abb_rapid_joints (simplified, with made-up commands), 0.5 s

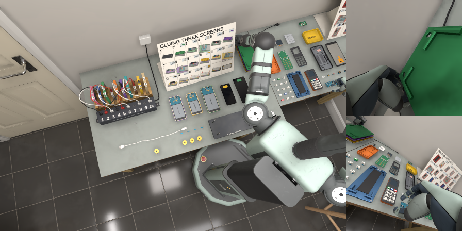R joints 121 2 22 77 -9 -20 -28, 597 -1 118, -12 12 -98, 74 67 -1, 11, tips 12 23 104, 13 56 105, 5 36 62, -8 34 55. L joints 117 37 -10 81 28 3 14, 453 596 -1, -15 8 -99, -45 -89 -1, 2, tips 14 -28 91, 15 -49 92, 5 -36 62, -8 -34 56. Torso joints 697. Base. Camera -374 275 1253, 20 18 -96, 72 -69 2
T_ROB_R: MoveAbsJ [121.3,1.5,21.8,77.2,-8.9,-19.7,-27.8], v10, fine, tool0;
T_ROB_R: g_MoveTo 10.8;
T_ROB_R: Set_thumb [12.4,22.9,104.5];
T_ROB_R: Set_index [12.6,56.1,105.1];
T_ROB_R: Set_middle [5.3,36.4,62.2];
T_ROB_R: Set_ring [-8.2,34.2,55.4];
T_ROB_L: MoveAbsJ [117.1,36.7,-9.6,81.4,28.5,3.3,13.7], v10, fine, tool0;
T_ROB_L: g_MoveTo 2.3;
T_ROB_L: Set_thumb [14.1,-27.8,90.9];
T_ROB_L: Set_index [15.3,-49.1,91.8];
T_ROB_L: Set_middle [5.2,-36.4,62.1];
T_ROB_L: Set_ring [-8.4,-33.9,55.5];
Set_torso [697.1];
Set_base [0.0,0.0,0.0];

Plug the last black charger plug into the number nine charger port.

T_ROB_R: MoveAbsJ [121.4,1.6,21.8,77.4,-8.9,-19.6,-27.8], v10, fine, tool0;
T_ROB_R: g_MoveTo 10.5;
T_ROB_R: Set_thumb [12.3,23.0,104.5];
T_ROB_R: Set_index [12.5,55.8,105.1];
T_ROB_R: Set_middle [5.2,36.4,62.8];
T_ROB_R: Set_ring [-8.2,33.6,54.9];
T_ROB_L: MoveAbsJ [118.4,36.6,-10.1,82.4,28.7,3.1,13.4], v20, fine, tool0;
T_ROB_L: g_MoveTo 0.0;
T_ROB_L: Set_thumb [14.6,-32.1,88.2];
T_ROB_L: Set_index [15.8,-44.9,90.0];
T_ROB_L: Set_middle [5.2,-36.5,56.7];
T_ROB_L: Set_ring [-8.3,-34.0,51.2];
Set_base [0.0,-0.2,0.0];
